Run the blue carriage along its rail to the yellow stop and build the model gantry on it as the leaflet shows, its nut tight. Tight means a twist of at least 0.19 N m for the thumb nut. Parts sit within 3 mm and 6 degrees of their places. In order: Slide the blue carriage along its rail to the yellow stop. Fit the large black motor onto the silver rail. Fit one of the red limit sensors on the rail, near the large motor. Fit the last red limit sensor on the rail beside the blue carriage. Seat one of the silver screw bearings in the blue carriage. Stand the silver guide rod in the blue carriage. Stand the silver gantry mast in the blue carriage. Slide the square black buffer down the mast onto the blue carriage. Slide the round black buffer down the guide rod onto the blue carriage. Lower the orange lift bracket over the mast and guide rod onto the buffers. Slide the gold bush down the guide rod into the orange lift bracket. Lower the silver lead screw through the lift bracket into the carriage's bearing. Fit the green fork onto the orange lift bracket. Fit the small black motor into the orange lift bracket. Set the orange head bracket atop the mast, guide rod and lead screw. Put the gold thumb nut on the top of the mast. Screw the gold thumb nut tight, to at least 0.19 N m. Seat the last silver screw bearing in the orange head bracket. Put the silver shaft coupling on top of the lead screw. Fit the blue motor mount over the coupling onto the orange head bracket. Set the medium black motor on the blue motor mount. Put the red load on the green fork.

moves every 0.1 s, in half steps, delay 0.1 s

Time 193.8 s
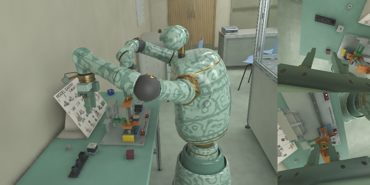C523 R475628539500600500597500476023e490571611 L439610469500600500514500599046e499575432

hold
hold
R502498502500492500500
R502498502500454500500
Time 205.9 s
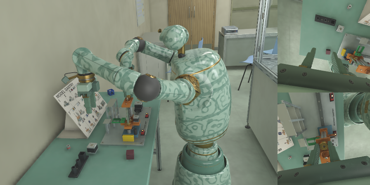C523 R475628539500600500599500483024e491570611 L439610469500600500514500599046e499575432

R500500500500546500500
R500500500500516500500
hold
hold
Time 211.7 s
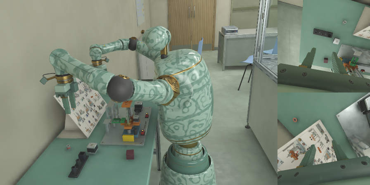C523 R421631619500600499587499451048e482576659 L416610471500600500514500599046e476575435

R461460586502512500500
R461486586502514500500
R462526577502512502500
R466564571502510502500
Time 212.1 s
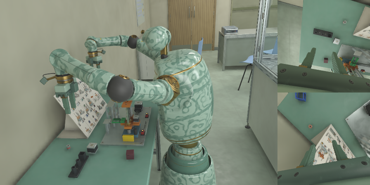C523 R412623638501600499582499442048e482574657 L416610471500600500514500599046e476575435

R473588558502510500500
R480602546502508500500
R484608529502506502500
R488608519
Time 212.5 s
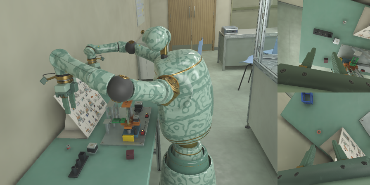C523 R406640651501600500578499437048e478585658 L416610471500600500514500599046e476575435

R489598513
R489584507500502502500
R490566499
R490550495
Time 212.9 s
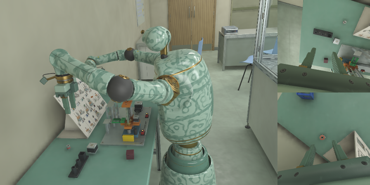C523 R403662654500600500576500435048e475597658 L416610471500600500514500599046e476575435

R490542495
R492538497500502500500
R492528497
R496516498
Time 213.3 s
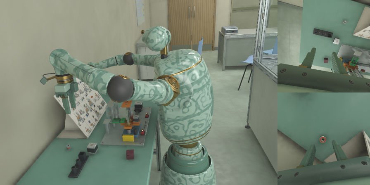C523 R401672653500600500576500435048e473603654 L416610471500600500514500599046e476575435

R500508498
hold
R500498500
hold
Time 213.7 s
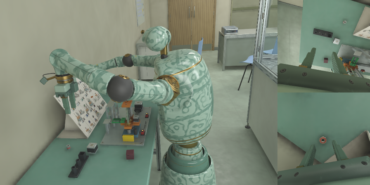C523 R401674653500600500576500435048e472605653 L416610471500600500514500599046e476575435

R500500500
R502508504
R502518506
R502526506
R502532504
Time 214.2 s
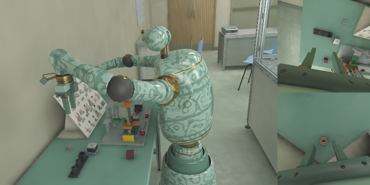C523 R401676653500600500576500435048e472606653 L416610471500600500514500599046e476575435

R502524502
R502514500
hold
hold
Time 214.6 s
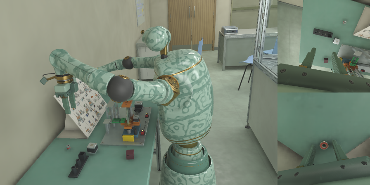C523 R401682654500600500576500435048e471609652 L416610471500600500514500599046e476575435

R500498500500500500468
hold
hold
hold
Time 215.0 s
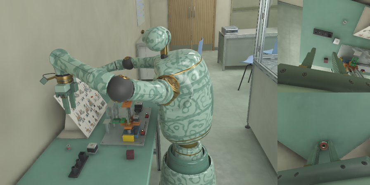C523 R401682654500600500576500435025e471609652 L416610471500600500514500599046e476575435

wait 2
R502490500 L495512508500504502495
R504478500500498500500 L488530519500510504500
R510452499500496500500 L479554532500516506500
R518428497500492500500 L469574543503520508500
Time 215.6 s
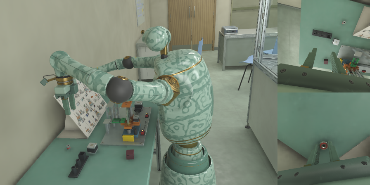C523 R401680654500600500576500435025e472608653 L415614473499600500518501598041e475576435

R522404496500488500500 L464586549505524508500
R525390492500486500500 L462592551505526510500
R523386486500486500500 L462594553505526510500
R520386480498484498500 L464596553505526510500
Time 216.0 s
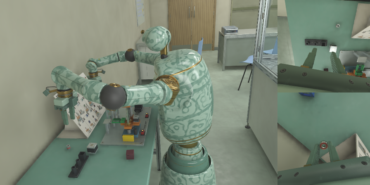C523 R405660653499600501581501441025e477595660 L407632484494600502534500594041e468584438

R522390472498480498500 L462596553505524510500
R525396462500474498500 L462592551507524509500
R534406447500464498500e519438492 L464592551507524509500
R540424430500454500500 L466590549507524509500
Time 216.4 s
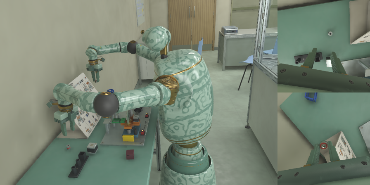C523 R410637647500600500589501454025e482582661 L399654495489599508551499586041e460594443

R548446420500446500500 L471576541505520508500
R551462411500440498500 L479560532504516506500
R555472407500438498500 L488538519
R554478405498438500500 L493520509502504504500
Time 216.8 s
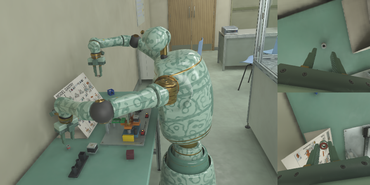C523 R419624631500600501600500492025e486573661 L393671505487598513564498577041e454603450

R556480403498436500500 L496508504
R556480405500436498500
R556482405500436498500
R556482403498436500500
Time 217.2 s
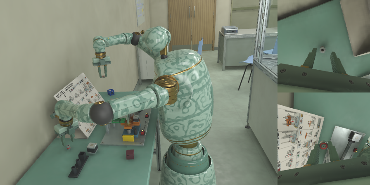C523 R432620610500600500592500539025e487568658 L392674506485598514565499576041e454605451

R556482405498436500500
R556482405500436498500
R556484403500436498500
R556484403500436500500
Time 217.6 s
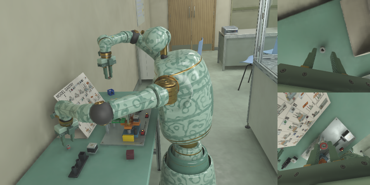C523 R444616590500600500564500577025e484564651 L392674506485598514565499576041e454605451

R554484405498436500500
R556484405498436498500
R556486405498436498500
R556486405498436500500
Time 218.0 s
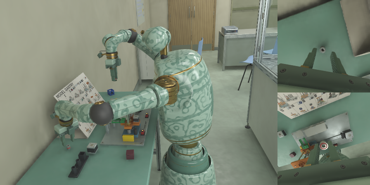C523 R456613570500600501520499598025e479560638 L392674506485598514565499576041e454605451

R554486403498436500500
R552488401500438500500
R544492404500442500500
R535494411498448500500
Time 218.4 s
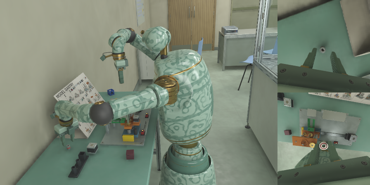C523 R467610549500600501473499596025e477557620 L392674506485598514565499576041e454605451

R526498428498460498500
R517502444498470498500
R511504465498482500500
R506508481498490500500
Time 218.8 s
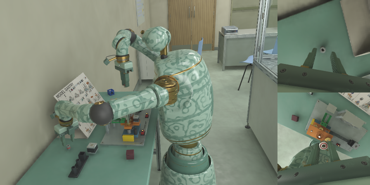C523 R473610533501600501444500583025e477557605 L392674506485598514565499576041e454605451

R503508494
R502508498
R500506500
R502504500
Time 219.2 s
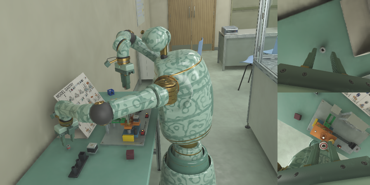C523 R474612530501600500440500580025e476558603 L392674506485598514565499576041e454605451

hold
hold
hold
R500510500
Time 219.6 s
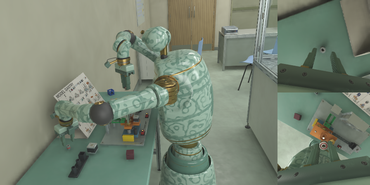C523 R474613530501600500440500580025e476558603 L392674506485598514565499576041e454605451

R500524500502500502500
R500530500
R502532500
R502528500
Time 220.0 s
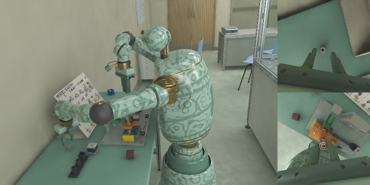C523 R474617530500600501440499580025e475560603 L392674506485598514565499576041e454605451

R500522500
R502518500
R502516500
R500514500
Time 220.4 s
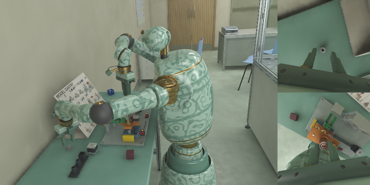C523 R474623530500600501440499580025e473563602 L392674506485598514565499576041e454605451

R500514500
R502512500
R502510500
hold
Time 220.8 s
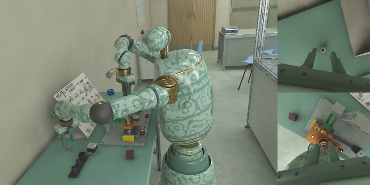C523 R474626530500600501440499580025e472564602 L392674506485598514565499576041e454605451

hold
hold
R502502502
R500506502
R500510500
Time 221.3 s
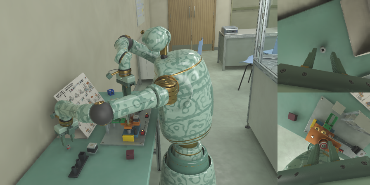C523 R474627530500600501440499580025e472565602 L392674506485598514565499576041e454605451

R502512500
R502510500
R502508500
hold
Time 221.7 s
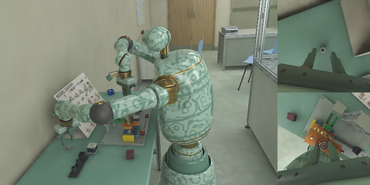C523 R474630530500600501440499580025e471566602 L392674506485598514565499576041e454605451

hold
R500504500502500500510
R500504500502500500509
R502502500
R502492500 L500506498
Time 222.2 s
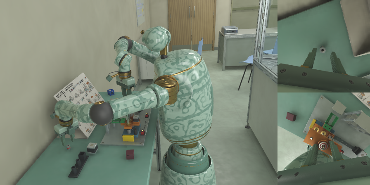C523 R474630530500600502440499580034e471566602 L392674506485598514565499576041e454605451

R502484500 L498518498498500502500
R502474500 L496528500
R502468500 L494532502e495510510
R502472500 L496524504
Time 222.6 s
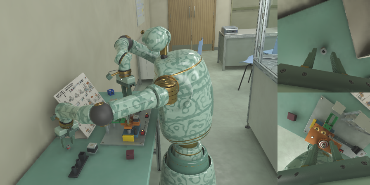C523 R474628530500600502440499580034e472564602 L391677506485598514565500576041e453607452

R500480500 L498512502
R500490500
hold
hold
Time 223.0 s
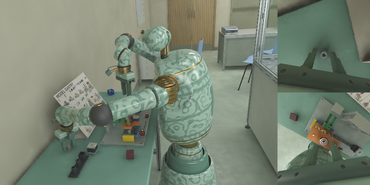C523 R474623530500600502440499580034e473562602 L390682506485598514565500576041e453608453

L502498500500500500469
hold
hold
hold
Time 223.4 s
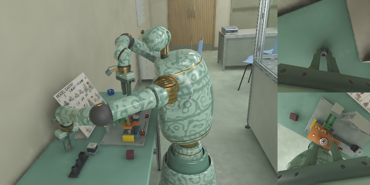C523 R474623530500600502440499580034e473562602 L390682506485598514565500576018e453608453

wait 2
R497494516500504500530 L502492500
R491488537500510500500 L508480501500504502500
R483486566498518500500 L527460508500516502500
R477488588500526500500 L547444512500526500500
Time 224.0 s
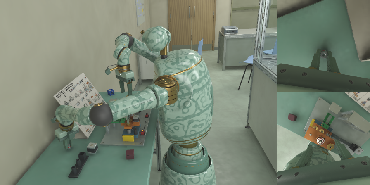C523 R473621534500600502443499582064e473562606 L391680506484598514566500575018e453607452

R472500601500530500500 L568432516500538498500
R469512607500532500500 L586426519500548498500
R469522609502532500500 L594426520500554498500
R471526609502532500500 L594428520500556498500
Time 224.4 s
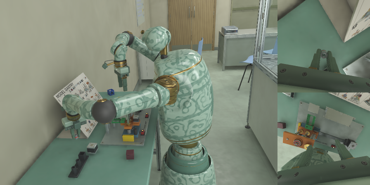C523 R466622555500600500463500593064e474562627 L405666510488598518584501554018e458600445

R471530609502532500500 L596430520500556498500
R469532609502532500500 L598430520498556496500
R469532609500532500500 L600430522498556496500
R469532609500532500500 L600430522500558498500
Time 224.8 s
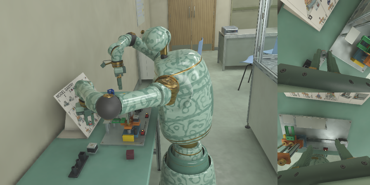C523 R459628579501600500486500599064e480568648 L425650514496598521599501515018e464593439

R471532607502530502500 L600434520500558498500e512462497
R471534607502532502500 L600434520500558496500
R469534609502532500500 L602434520500558496500
R469534609502532500500e546520548 L600436520500558498500
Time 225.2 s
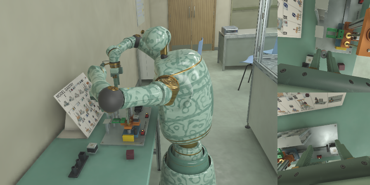C523 R452635602500600500510500599064e489575665 L447635519505598521596501471018e467585439

R471534607502532500500e544522543 L598440518498558498500
R471534609502532500500e537528537 L596446516498556498500
R469536609502532500500 L582458515500548496500
R469536609502530502500 L563470513500538496500
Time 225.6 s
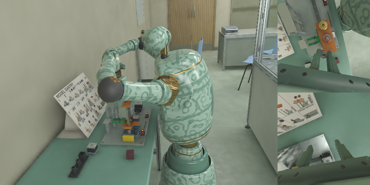C523 R446643625501600500534500594064e498581675 L468621523513598516575501434018e467577442

R469536607502530502500 L541486507500524498500
R469538607502532502500 L522498502500512498500
R469538607502532502500 L510504501500506498500
R471538607502530500500 L504508502
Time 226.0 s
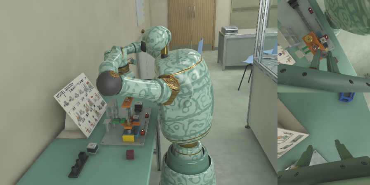C523 R439651649501600500555500584064e504587680 L478618525517598513561500421018e465573446

R471542607502530500500
R470542603502530502500 L500504500
R474540594502528502500
R477538584502526502500
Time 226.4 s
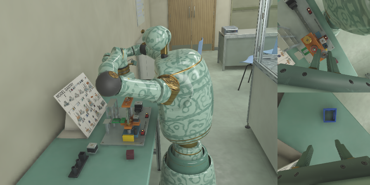C523 R432660672501600500572500569064e503592680 L478619525518598513560499420018e465574446

R481534566502520502500
R488528547502514502500
R490518529502508502500
R495510516
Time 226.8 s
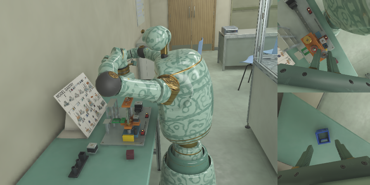C523 R428668686500600500582500557064e498597679 L478619525518598513560499420018e465574446

R499502508
hold
hold
R500500500
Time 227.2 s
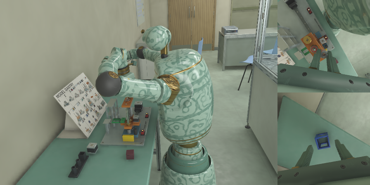C523 R427669688500600500583500556064e497598678 L478619525518598513560499420018e465574446

R500500500500502500500
L495500508
R500498500500500500500 L485502517502500500500
L482504522
L482504520502500502500
